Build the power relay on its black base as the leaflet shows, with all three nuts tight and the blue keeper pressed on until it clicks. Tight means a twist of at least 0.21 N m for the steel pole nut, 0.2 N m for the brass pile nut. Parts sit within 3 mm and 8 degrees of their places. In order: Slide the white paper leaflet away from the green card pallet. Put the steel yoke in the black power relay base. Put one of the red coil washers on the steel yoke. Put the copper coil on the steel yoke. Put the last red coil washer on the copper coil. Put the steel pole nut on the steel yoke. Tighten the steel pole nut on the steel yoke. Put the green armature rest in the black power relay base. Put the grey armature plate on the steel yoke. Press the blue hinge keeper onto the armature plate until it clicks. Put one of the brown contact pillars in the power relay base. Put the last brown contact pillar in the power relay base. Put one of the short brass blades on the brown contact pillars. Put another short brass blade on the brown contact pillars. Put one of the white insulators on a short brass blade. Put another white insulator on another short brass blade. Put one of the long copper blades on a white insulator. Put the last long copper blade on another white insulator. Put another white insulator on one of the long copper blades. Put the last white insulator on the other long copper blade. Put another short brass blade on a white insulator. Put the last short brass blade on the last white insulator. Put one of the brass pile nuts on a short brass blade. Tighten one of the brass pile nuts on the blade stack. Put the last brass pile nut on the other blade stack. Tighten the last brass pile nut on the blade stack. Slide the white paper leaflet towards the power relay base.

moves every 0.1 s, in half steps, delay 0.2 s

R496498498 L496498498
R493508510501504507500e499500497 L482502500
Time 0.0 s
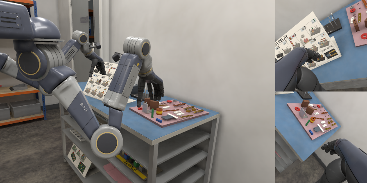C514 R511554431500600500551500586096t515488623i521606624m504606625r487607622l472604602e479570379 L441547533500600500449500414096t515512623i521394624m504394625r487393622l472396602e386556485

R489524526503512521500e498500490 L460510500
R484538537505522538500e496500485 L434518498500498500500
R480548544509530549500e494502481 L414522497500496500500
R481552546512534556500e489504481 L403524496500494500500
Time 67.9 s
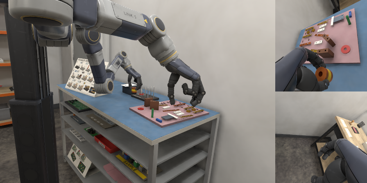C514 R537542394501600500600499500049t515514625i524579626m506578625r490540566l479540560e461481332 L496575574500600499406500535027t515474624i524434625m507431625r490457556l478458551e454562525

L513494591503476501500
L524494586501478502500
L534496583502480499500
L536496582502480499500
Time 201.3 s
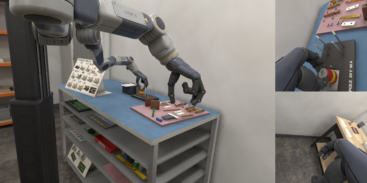C514 R537541394501600499600499500049t515514625i524579626m506578625r490540566l479540560e461480332 L511586620502600500402502521020t514470624i525434626m505435625r490457556l478459551e439535567

L497500495500404500500t501505500i500495500m500495500r500500501l500501501
L498500497500404500500t501505500m501495500r500501502
L500500500502404499500i499498500m501496500r500501506l501502505
L500500500502404499500r500501504l501501504e519526467
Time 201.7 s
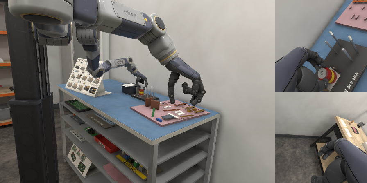C514 R537541393501600500600499499049t515514625i524579626m506578625r490540566l479540560e461480332 L511586619500600500409500459029t514474624i525430626m505430625r490458556l478459551e432548555

L502498499500402500500t500502501l501502504
L500498500501410502500m500499501r500502503l500500504
L500496500503446501500m500501501r500502503
Lm500501500r500501503
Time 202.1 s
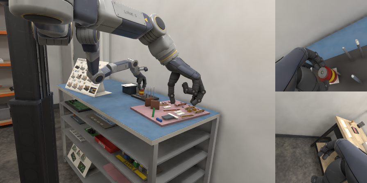C514 R537541394501600500600499500049t515514625i524579626m506578625r490540566l479540560e461480332 L511586619501600500460501408035t515477624i524428626m506427625r490459561l479461556e438552550

Lm500502500r500500502l501500502
L497498499500500500500
Lt500493500i500506500m500505500r500499502
L498500501500504500500m500505500
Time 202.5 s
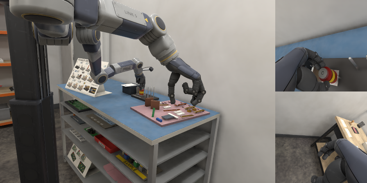C514 R537541394501600500600499500049t515514625i524579626m506578625r490540566l479540560e461480332 L511586619500600502474502403035t515478625i524428626m507428625r490461565l479461559e440552550

L498500501500510500500i500506500m500506500
L497500499500518500500t500498500i500502500m500503500
L496500498500530500500t501490497i499506498m499504498r500500499l500500499
L496500498498556501500t502479493i498511497m499508496r500500497l500500497e469494510
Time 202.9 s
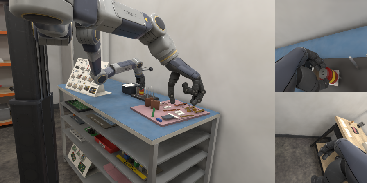C514 R538541394501600500600499500049t515514625i524579626m506578625r490540566l479540560e461480332 L511586620500600502467502406023t515472625i524433626m507434626r490460566l479461560e438552550

L498500497498582501500t503472489i498515495m499512494
L496498498499592498500t503471488i497517494m500514494r500500497l501500497
L497498499499594498500i497518494m500514494r500500497l501499497
L497498499500594500500t502473489
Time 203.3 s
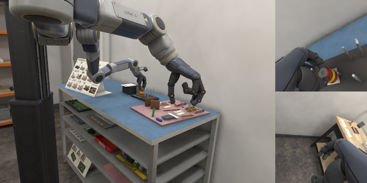C514 R537541394501600500600499500049t515514625i524579626m506578625r490540566l479540560e461480332 L511586620500600501428501430019t516468624i524433626m505435624r490460563l479461557e432549553

L496498498500594500500t502474489i498517494m500512495r500500497l500500498
L496498498499594498500t501477491i498516495m500511496r500500497l500500498
L498498497499586498500t501479492i498514495m501510496l500500498
L498498497499550498500t502481493i497513496m501509497r500499498l500499498
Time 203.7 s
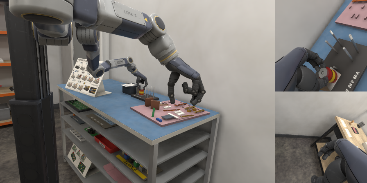C514 R538541394501600499600499500049t515514625i524579626m506578625r490540566l479540560e461480332 L511586620501600501400501494019t515468624i524434626m505435624r490460560l479460555e436538565

L498498497500516500500t502482494r500499498l500499498
L497496495t502482494i498511497m500508497
Lr500499499l500499499
Lt502483494l500499499
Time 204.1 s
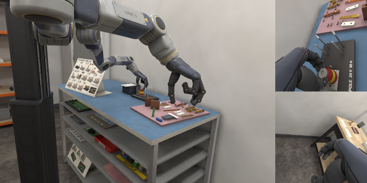C514 R538541394501600499600499500049t515514625i524579626m506578625r490540566l479540560e461480332 L511586620502600500403501525019t514469624i524434625m506434625r490459557l478459552e441533568

L498498497500500500500r499498499
hold
L498496497
hold
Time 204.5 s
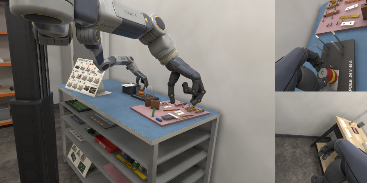C514 R537541394501600499600499500049t515514625i524579626m506578625r490540566l479540560e461480332 L511586620502600500403502526019t514469624i524434625m506434625r490458556l478458551e441533568

Lt502486496i498509498m500507498
L498498497500494500500t501495498i499503499m500503499
L498498497500486500500t500501500i500499500m500499500
L498498497498454501500t500502500i500498500m500498500
